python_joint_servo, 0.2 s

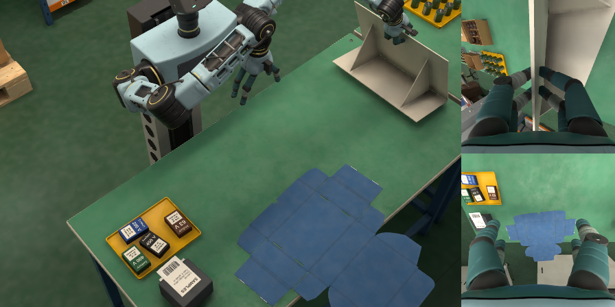R joints 119 11 -69 86 119 -115 -3, 349 9 1281, 0 0 -100, 0 100 0, 112, tips 19 -66 131, 19 66 131, -19 66 131, -19 -66 131. L joints 14 114 -32 89 -97 71 -94, 356 700 1062, 0 50 -86, 0 -86 -50, 0, tips 19 6 130, 19 -6 131, -19 -6 131, -19 6 131. Torso joints 732. Base. Camera 1193 -799 2500, -46 39 -80, 66 76 -1
right.servo_j([2.070, 0.188, -1.211, 1.495, 2.078, -2.013, -0.057])
right.gripper.move(0.112)
right.move_thumb(0.019, -0.066, 0.131)
right.move_index(0.019, 0.066, 0.131)
right.move_middle(-0.019, 0.066, 0.131)
right.move_ring(-0.019, -0.066, 0.131)
left.servo_j([0.249, 1.987, -0.552, 1.562, -1.701, 1.235, -1.635])
left.gripper.move(0.000)
left.move_thumb(0.019, 0.006, 0.130)
left.move_index(0.019, -0.006, 0.131)
left.move_middle(-0.019, -0.006, 0.131)
left.move_ring(-0.019, 0.006, 0.131)
torso.move(0.732)
base.move(0.000, 0.000, 0.000)

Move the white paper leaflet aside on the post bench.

right.servo_j([2.069, 0.190, -1.210, 1.497, 2.078, -2.013, -0.056])
left.servo_j([0.242, 1.979, -0.557, 1.567, -1.713, 1.224, -1.620])
left.move_thumb(0.019, -0.014, 0.119)
left.move_index(0.019, 0.030, 0.103)
left.move_middle(-0.019, 0.031, 0.101)
left.move_ring(-0.019, -0.030, 0.103)
